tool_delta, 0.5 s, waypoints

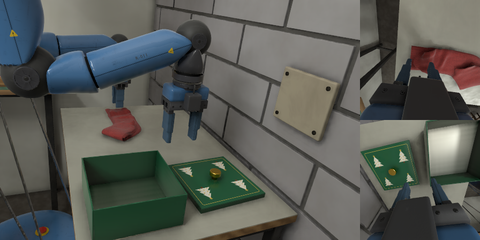R 34 290 615, -1 100 1, -90 0 -43, 56. L -202 392 1069, 1 100 -2, 44 -3 -90, 44. Base. Camera 437, 4 38 92, 99 -12 0

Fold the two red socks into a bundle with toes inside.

R546502500500501511504 L499505515497500499498
